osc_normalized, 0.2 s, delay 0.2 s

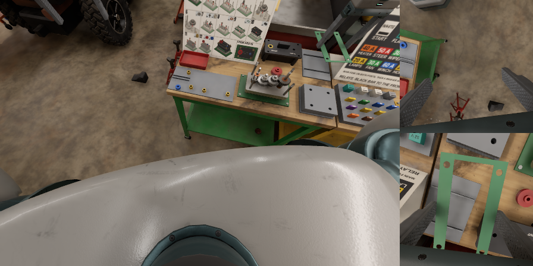R 569 -688 145, 1 -1 -100, 23 97 -1, 107. L 657 266 294, 0 0 -100, 0 100 0, 128. Head -10 69. Camera 110 -12 551, 35 -6 -93, -17 -98 0

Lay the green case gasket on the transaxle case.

[-0.041, 0.171, 0.009, 0.003, 0.000, 0.234, -0.52, 0.000, 0.000, 0.000, 0.000, 0.000, 0.000, -1.00, 0.000, 0.000]
